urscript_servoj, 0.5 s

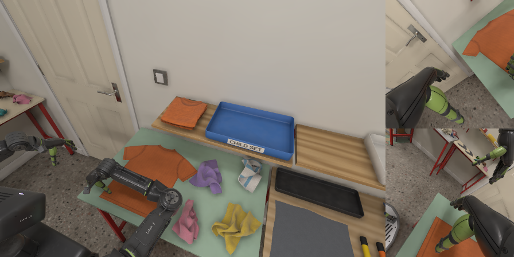R joints 80 10 -73 107 82 -70 4, 336 132 93, 0 0 -100, 0 100 0, 96, tips 15 -12 123, 21 106 124, 4 106 125, -13 107 122, -28 104 102. L joints 20 92 7 126 87 -81 37, 379 360 185, -1 -2 -100, -100 1 1, 96, tips 15 12 123, 21 -106 124, 4 -106 125, -13 -107 122, -28 -104 102. Torso joints 254. Base. Camera 54 -475 923, 69 28 -67, 38 -93 0
servoj([1.4006, 0.1736, -1.2773, 1.8605, 1.4311, -1.2238, 0.0741]) # right
rq_move(0) # right
set_thumb([0.015, -0.012, 0.123]) # right
set_index([0.021, 0.106, 0.124]) # right
set_middle([0.004, 0.106, 0.125]) # right
set_ring([-0.013, 0.107, 0.122]) # right
set_little([-0.028, 0.104, 0.102]) # right
servoj([0.3557, 1.6034, 0.1254, 2.2056, 1.5194, -1.4125, 0.6419]) # left
rq_move(0) # left
set_thumb([0.015, 0.012, 0.123]) # left
set_index([0.021, -0.106, 0.124]) # left
set_middle([0.004, -0.106, 0.125]) # left
set_ring([-0.013, -0.107, 0.122]) # left
set_little([-0.028, -0.104, 0.102]) # left
set_torso([0.254])
set_base([0.000, 0.000, 0.0000])

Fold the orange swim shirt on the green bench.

servoj([1.4009, 0.1739, -1.2766, 1.8602, 1.4320, -1.2242, 0.0735]) # right
servoj([0.6212, 1.3362, -0.1398, 1.9156, 1.5184, -1.4469, 0.2919]) # left
set_base([0.000, 0.000, 0.0001])
